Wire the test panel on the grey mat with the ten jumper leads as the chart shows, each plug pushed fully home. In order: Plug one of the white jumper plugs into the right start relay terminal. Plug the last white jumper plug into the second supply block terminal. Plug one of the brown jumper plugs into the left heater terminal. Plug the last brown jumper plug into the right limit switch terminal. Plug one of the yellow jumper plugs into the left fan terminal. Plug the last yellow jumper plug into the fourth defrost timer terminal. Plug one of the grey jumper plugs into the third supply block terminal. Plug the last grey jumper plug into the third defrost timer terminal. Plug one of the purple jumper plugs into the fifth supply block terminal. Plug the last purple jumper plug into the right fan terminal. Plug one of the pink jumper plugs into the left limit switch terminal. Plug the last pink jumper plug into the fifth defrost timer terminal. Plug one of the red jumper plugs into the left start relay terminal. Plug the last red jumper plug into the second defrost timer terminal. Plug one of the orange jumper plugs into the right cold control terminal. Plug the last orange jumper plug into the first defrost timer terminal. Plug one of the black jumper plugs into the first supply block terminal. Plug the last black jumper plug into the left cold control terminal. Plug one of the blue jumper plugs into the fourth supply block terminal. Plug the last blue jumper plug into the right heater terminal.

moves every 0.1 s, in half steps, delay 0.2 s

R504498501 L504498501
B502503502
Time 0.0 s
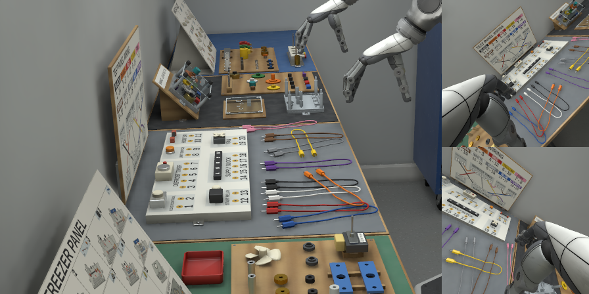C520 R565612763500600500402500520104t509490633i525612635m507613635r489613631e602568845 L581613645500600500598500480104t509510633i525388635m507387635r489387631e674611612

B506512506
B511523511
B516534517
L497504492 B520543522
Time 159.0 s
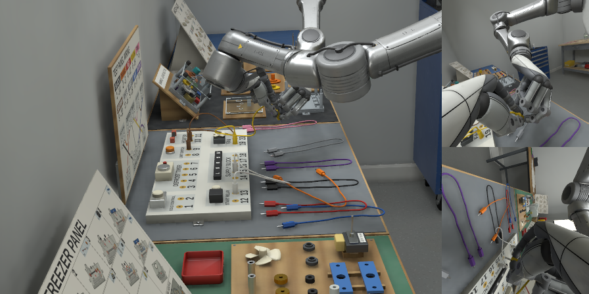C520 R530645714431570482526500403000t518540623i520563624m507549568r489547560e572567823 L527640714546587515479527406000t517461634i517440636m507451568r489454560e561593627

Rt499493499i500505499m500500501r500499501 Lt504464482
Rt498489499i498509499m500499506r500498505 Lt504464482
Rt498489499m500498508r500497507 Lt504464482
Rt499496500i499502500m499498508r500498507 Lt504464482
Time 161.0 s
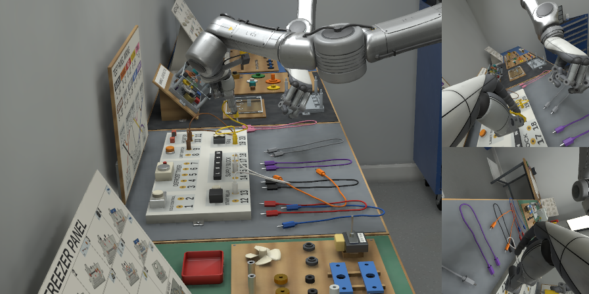C520 R535648722457589486531500405013t516530622i518571624m506547580r489544571e571553820 L497635707522596517510515402000t517461634i517440636m507451568r489454560e558583624

R467540513519492450500 L413548482482462519500t504464482
R466540510519494450500e455528388 L423558483481462516500t503464482
R469540507520494454500e464562409 L440560488482468514500t503464482
R476540508520494460500e471588425 L460556493485476511500t505463482i508538479
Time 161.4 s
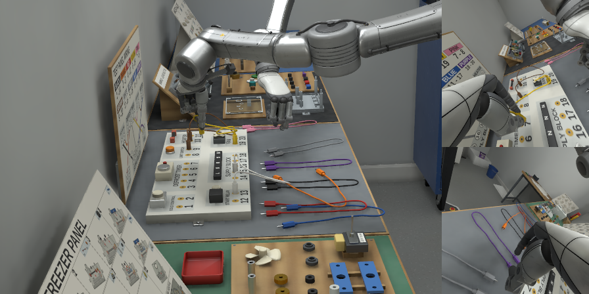C520 R530656725489599495536499407013t516530622i518571624m506547580r489544571e561545799 L478643702508599510533507406000t517461634i517440636m507451568r489454560e556582632

R483536506514496469500 L480550497491486507500t505463482
R490532503510496480500 L494542500t505463482
R497522501506498490500e496560477 L503528499t504464482i508539478
Re502540501 Lt504464482
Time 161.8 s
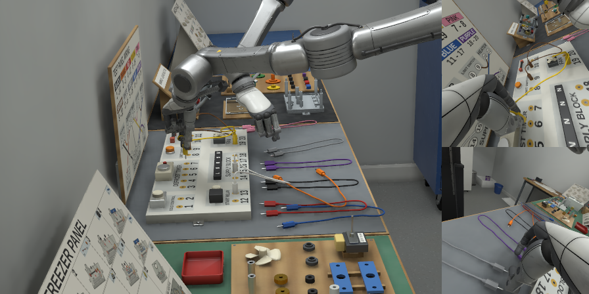C520 R525665727521597508540499408013t516530622i518571624m506547580r489544571e555560783 L467656700501600500549500413000t517461634i517439636m507451568r489454560e556585641

L506500500t504464482
Lt504464482
Lt504464482
Lt504464482
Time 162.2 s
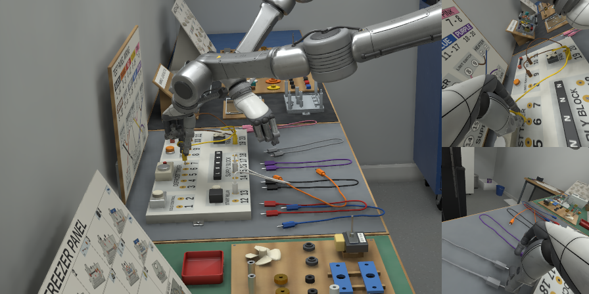C520 R525667727524597510541499409013t516530622i518571624m506547580r489544571e555566782 L467659700500600500549500413000t517461634i517439636m507451568r489454560e556588644

Lt504464482
R501500503 L507494498t504464482
L509494499t504464482
R504500501 Lt504464482
Lt504464482
Lt504464482
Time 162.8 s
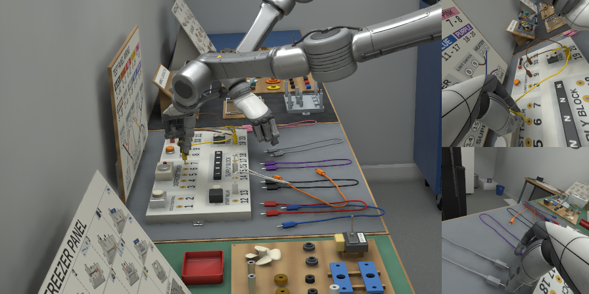C520 R524668728524597510541500409013t516530622i518571624m506547580r489544571e555567782 L467659700500600500549500413000t517461634i517439636m507451568r489454560e556588643

R504500500t500501500i500498500 L505498498502500501500t504464482
R514510503500498500500 L505504498509500499500t504464482
R521522506t500505499i500494498m500500499r500500499e504532512 L505510498513500499500t504464482
R518528505502498501500t500501500i500498500m500500501r500500501e506544513 L504512500t504464482
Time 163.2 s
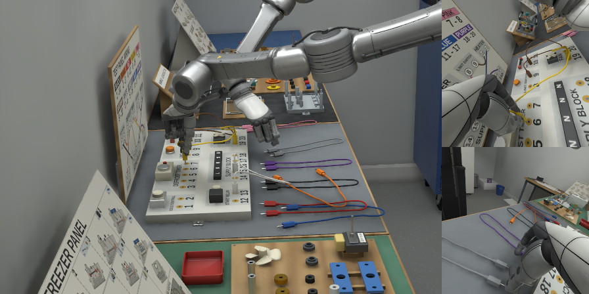C520 R525668728524597510541500409012t516531622i518571624m506547580r489544571e555567782 L467659700500600501549501413000t517461634i517439636m507451568r489454560e556588643

R511526504i500499500m500500501r500500501e505546508 L504510500t504464482
R507520503t500508498i501492497m500500499r500500499e504538501 L506506500t504464482
R504516500t500501500i500499500m500500501r500499500e503534497 L509504499t504464482
R504510495t500503500i500497500m500500501r500500499e502528494 L509502499t504464482
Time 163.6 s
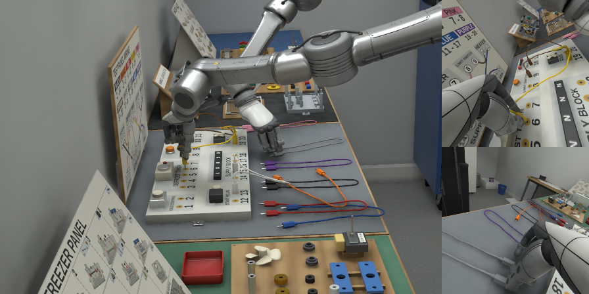C520 R528674729524596511542500409008t517533622i518568623m507547580r489544572e556573785 L466663700501600506549505413000t517461634i517439636m507451568r489454560e557590646

R507510492t499497502i499503502r500500501e502528494 L508504497t504464482
R506508490e502520490 L507504498t504464482
R505504491 L507502498t504464482
R504506495 Lt504464482
